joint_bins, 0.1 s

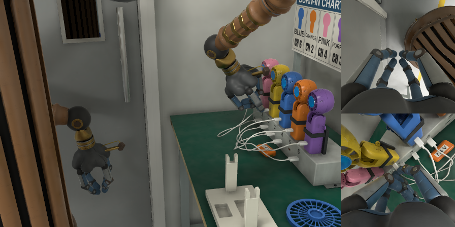R joints 4 90 -125 91 54 -74 -48, 737 33 914, 54 -24 -81, -70 41 -58, 0, tips 0 34 114, 8 1 176, -1 -8 139, -9 1 177. L joints -34 -54 11 127 5 -65 137, 205 281 670, 16 0 -99, 34 -94 6, 16, tips 0 18 179, 18 0 178, 0 -18 179, -17 0 178. Torso joints 426. Base. Camera -193 -755 1386, 52 76 -38, 81 -58 -4

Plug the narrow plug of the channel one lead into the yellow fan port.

128 128 128 128 128 128 128 0 128 128 128 128 128 128 128 128 128 128 128 128 128 128 128 128 128 128 128 21 128 128 128 128 128 128 128 128 128 128 128 128 128 128 128 128
